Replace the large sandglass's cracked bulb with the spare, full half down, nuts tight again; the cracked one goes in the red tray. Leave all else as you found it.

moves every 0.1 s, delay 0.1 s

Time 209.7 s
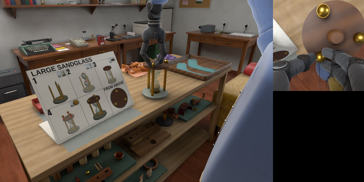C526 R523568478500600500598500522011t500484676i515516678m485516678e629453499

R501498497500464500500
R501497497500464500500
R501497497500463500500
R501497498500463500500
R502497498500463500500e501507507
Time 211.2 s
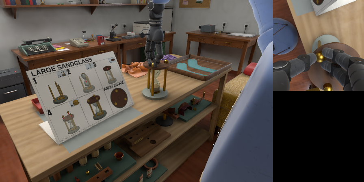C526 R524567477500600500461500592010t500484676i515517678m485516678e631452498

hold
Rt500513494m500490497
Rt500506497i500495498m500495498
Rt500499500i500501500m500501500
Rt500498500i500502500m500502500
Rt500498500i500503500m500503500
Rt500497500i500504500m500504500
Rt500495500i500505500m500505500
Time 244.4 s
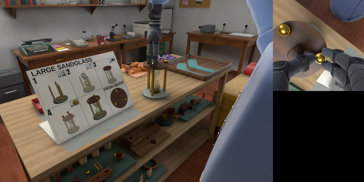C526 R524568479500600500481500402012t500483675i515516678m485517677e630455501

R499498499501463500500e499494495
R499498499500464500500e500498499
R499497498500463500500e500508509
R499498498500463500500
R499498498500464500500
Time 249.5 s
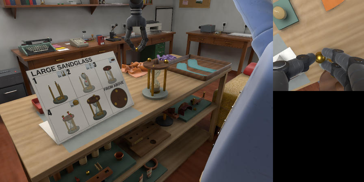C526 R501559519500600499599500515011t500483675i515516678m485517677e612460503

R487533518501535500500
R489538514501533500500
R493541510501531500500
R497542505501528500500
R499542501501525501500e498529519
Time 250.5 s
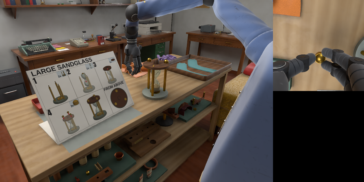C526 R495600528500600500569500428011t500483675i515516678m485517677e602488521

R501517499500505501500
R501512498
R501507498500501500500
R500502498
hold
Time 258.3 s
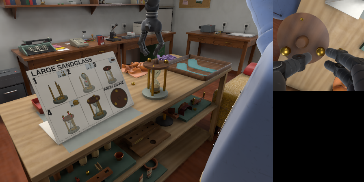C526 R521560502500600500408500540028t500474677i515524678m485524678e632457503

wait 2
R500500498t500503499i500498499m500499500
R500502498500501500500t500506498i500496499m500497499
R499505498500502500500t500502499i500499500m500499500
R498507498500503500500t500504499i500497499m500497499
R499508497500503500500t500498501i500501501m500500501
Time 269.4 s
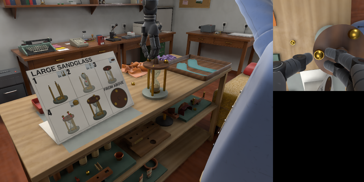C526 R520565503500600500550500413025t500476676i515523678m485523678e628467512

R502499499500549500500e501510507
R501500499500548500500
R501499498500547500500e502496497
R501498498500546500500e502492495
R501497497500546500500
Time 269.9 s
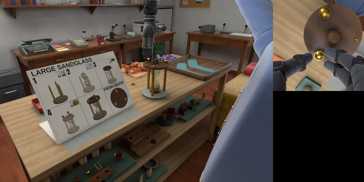C526 R520565503500600500463500407025t500476676i515523678m485523678e629468512

R501499498500547500500e501509507
R501500499500546500500e501506504
R501499497500545500500e501495496
R500498496500544500500e501495496
R500498496500545500500
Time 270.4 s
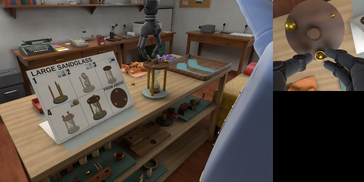C526 R521564502500600500406500467025t500476676i515523678m485523678e630467512

R501499498500546500500e500508506
R501499499500541500500e501498499
R500499497500532500500e502487490
R500500496500520500500e501486488
R500502497e501491492
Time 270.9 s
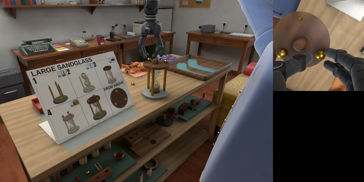C526 R521564501501600500409501541025t500476676i515523678m485523678e630465510

R500504499
R500505500
R500505500
R500503499
hold
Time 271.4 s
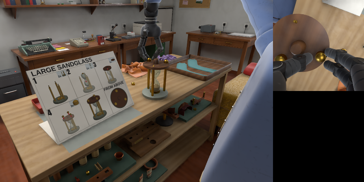C526 R521567501500600500412501547025t500476676i515523678m485523678e630463508

R500499498
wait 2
Ri500498500m500499500
Rt500504500i500495500m500496500
hold
Ri500495500m500499500
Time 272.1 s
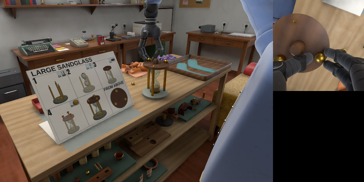C526 R521568501500600500412500547021t500477676i515520678m485522678e630463509

Rt500504501i500500499m500501500
Ri500501500
Rt500504500
Rt500506500
Rt500504498i500496499m500496499
Rt500508496i500492497m500492497
Rt500512494i500488496m500488496
hold
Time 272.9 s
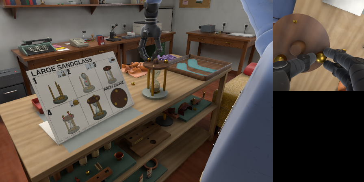C526 R521568501500600500412500547014t500484676i515519678m485521678e630463509

Rt500513495
hold
Rm500490497
hold
R500498499500495500500
R500498499500487500500e500497497
R500498499501478500500
R500498499501469500500
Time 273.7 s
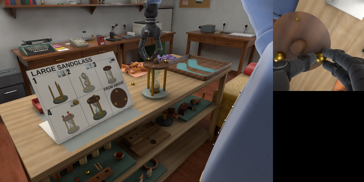C526 R521568501500600500406501535012t500484676i515518678m485520678e630463508

R500498500500464500500e500495496
R499498500500463500500
R499498499500464500500e500494494
R499498499500464500500t500514494i500492497m500489496
R499498499500463500500e500494494
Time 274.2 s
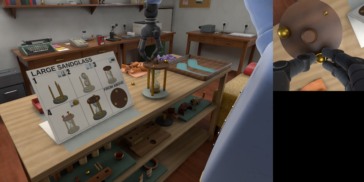C526 R521567502501600500404500471011t500484676i515516677m485520678e630459505

R498499499500463500500
R498499498500464501500e500504504
R498499498500464501500e500508508
R499499499500463500500
R499499498500463500500i500496499
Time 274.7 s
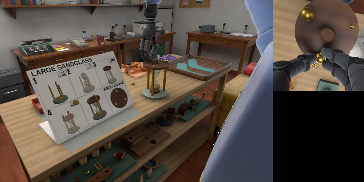C526 R520567503500600500444500417010t500484676i515514676m485519677e630458504

R499499497500463500500
R499499497500463500500e500507507
R500499497500463500500
R500499498500464500500
R500499497500464500500
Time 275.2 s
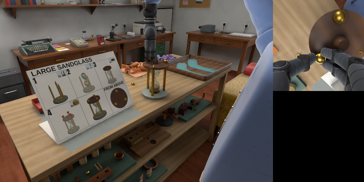C526 R520567503500600500509500400010t500484676i515514676m485519677e629458504

R500499496500463500500
R500499496500463500500e499506506
R500499496500464500500
R500500497500463500500
R501500496500463499500
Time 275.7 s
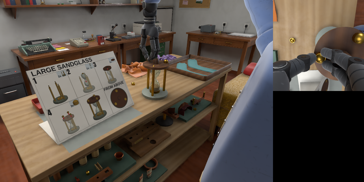C526 R519567503499600500570501428010t500484676i515514676m485519677e629458504

R502500495500463499500
R502500496500464500500e500508507
R502501497500464500500
R502501497500464500500t500512495i500499500m500491497
R502501496500463499500t500508497i500502501m500495499
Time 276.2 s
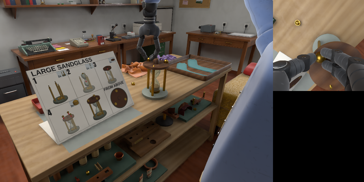C526 R519567502499600500599501488010t500484676i515513676m485519677e629458503

R502501496500463499500t500505499i500505502m500498500e499505505
R502501496500464499500e500509509
R503501497499464499500
R503501497499463499500t500507497
R503501496500463500500i500502501
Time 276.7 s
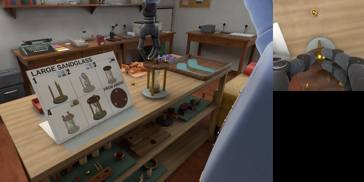C526 R519567502500600500584500554012t500483677i515517678m485518678e628458503

R503501496500464500500t500504498i500497499e501504504
R503501498500464499500i500495498e500507507
R502501499500464499500
R502501498500464500500
R502501497500463500500
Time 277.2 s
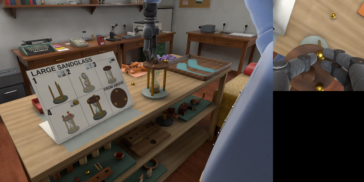C526 R519567501500600500531500595010t500485676i515519678m485517677e629457503

R502501498500464499500e499495495
R501501498500469499500
R501501498500476500500t500501500
R501501498500486500500
R500501498499495500500
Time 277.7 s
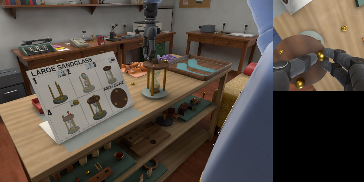C526 R520567501500600500477500597010t500486675i515520678m485517677e629455500

R500501498
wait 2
Ri500497499
Rt500499500i500501500
Rt500498500i500502500m500502500
Rt500496500i500503500m500504500
Rt500496500i500504500m500505500
hold
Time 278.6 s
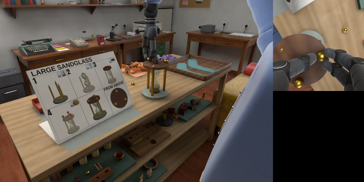C526 R520567501500600499474500597014t500484675i515522678m485518677e630455501

hold
Rt500497500i500499500m500499500
R500498499t500496500i500498500m500500501
R500497499t500496501
R500495498
R500492498i500499500
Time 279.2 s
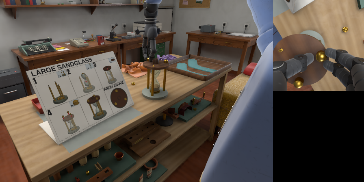C526 R520567501500600499475501597023t500478676i515523678m485522678e630455501

R499491498501507500500
R499492498501518500500e498499499
R499495499500532499500
R499497499500543500500t500499500
R499499499500548500500e499512511
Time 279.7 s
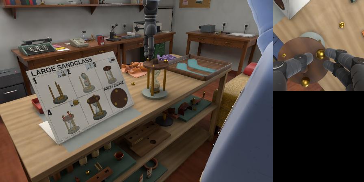C526 R520564501500600500501500600023t500477676i515523678m485522678e629454500

R500499499500550500500
R499499498500550500500
R498499499500550500500e498510510
R499499500500550500500
R499498500500549500500
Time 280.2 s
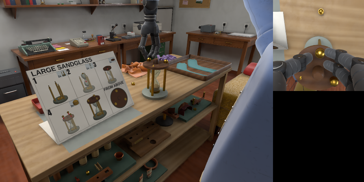C526 R519564501500600499580501560024t500476676i515523678m485522678e629460505

R500499500500550500500e497510509
R499499500500550499500
R500499500500549499500
R500499500500549500500e500510508
R501499500501550500500
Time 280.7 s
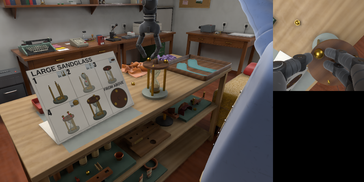C526 R519564502500600499596500472024t500476676i515523678m485522678e628465510

R501498499501550500500
R501499499500549500500e500510508
R501500500500548500500e501502501
R501499499500547500500e502494495
R501498498500547500500
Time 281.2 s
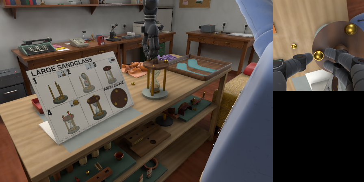C526 R520564503500600500536500407024t500476676i515523678m485522678e629468512

R502498498500548500500e501505505
R502499499500548500500
R501499499500546500500e500505504
R501499498500544500500e501495495
R501498497500545500500e502494495
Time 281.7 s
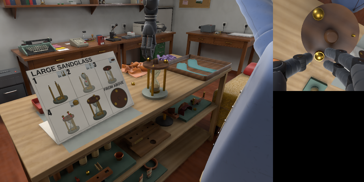C526 R520564502500600500452500413024t500476676i515523678m485522678e629469513

R501497496500547500500
R501499498500546500500e500509507
R501500499500544500500e500505504
R500499497500544500500e501495496
R500498496500544500500e501495497
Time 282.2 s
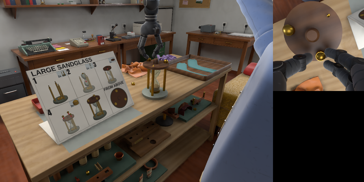C526 R521564502500600500402500478024t500476676i515523678m485522678e630468513

R500498496500541500500e501499499
R500499498500535500500e502493494
R500500499500526500500e502486488
R500501498500513500500e502488490
R500503498500504501500e502494495
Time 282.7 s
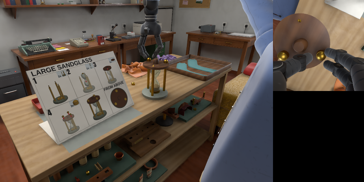C526 R521564501501600500410501544024t500476676i515523678m485522678e630463508

R500505499
R501505499
R500503499
R500501498
R500500498
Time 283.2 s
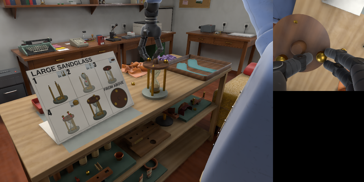C526 R521567501500600500412500548024t500476676i515523678m485522678e630461507

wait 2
Rt500504500i500496500
hold
Rt500504500i500495500
Rt500504500i500501500
Rt500504501
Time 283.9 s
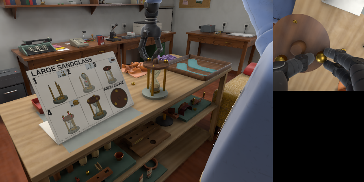C526 R521567501500600500412500548019t500480676i515521678m485522678e630462507

Rt500504501
Rt500505500
Rt500506500
Rt500502499i500499499m500499499
Rt500506497i500494498m500494498
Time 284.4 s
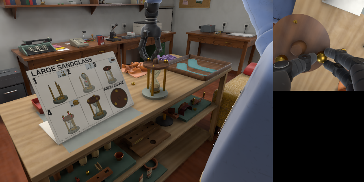C526 R521567501500600500412500548014t500486677i515522678m485523678e630462507

Rt500511495i500490497m500489497
Rt500514493i500488496m500487496
Rt500513494i500490497m500490497
Rt500510496i500493498m500493498
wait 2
R500499499500492500500
R500498499500483500500
R500498499500474500500e498495496
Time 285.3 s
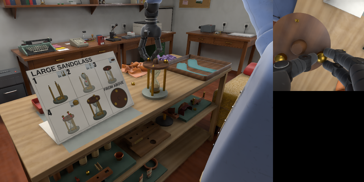C526 R521567501500600500409500540011t500487676i515520678m485520678e630462507

R499499499501468500500
R499498499501464500500
R499498499500463500500t500512495i500492498m500491497e499495494
R499498499500463500500t500513494i500491497m500490496
R499498498500463500500t500514493m500490496e499494493
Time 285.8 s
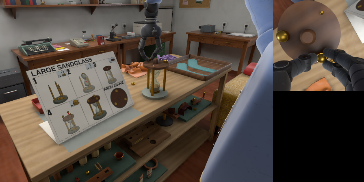C526 R521567502500600500402500480011t500487676i515519678m485520678e630458504

R499498498500463500500e499501501
R500499498500464500500t500514494e500508508
R500499499500464500500
R500499498500463500500
R500499497500463500500
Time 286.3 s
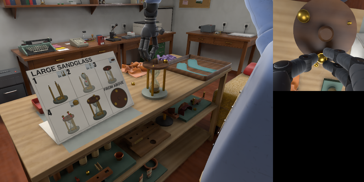C526 R520567503500600500436500423009t500488676i515519677m485520678e630458504

R500499497500463500500e499506506
R500500497500463500500
R500501497500463500500
R500501496500463499500
R501501496500463499500
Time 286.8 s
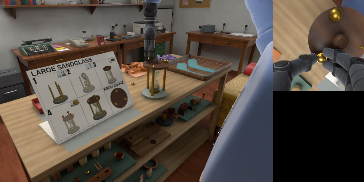C526 R520567503499600500499500400009t500487676i515518677m485520677e629457503

R501501496500463500500e499508507
R501501496500463500500
R501502497499463499500
R502501496500463499500
R502501496500463499500e499504504
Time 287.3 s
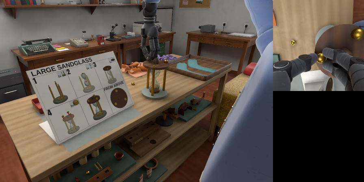C526 R519567503499600500563500422009t500487676i515518677m485519677e629457503

R503501496500463500500e500509509
R502502497499463499500t500511495i500495498m500493498
R502503497500464499500t500508497i500498499m500496499
R502502496500464499500t500504498i500501500m500499500
R503502495500463499500e500503503
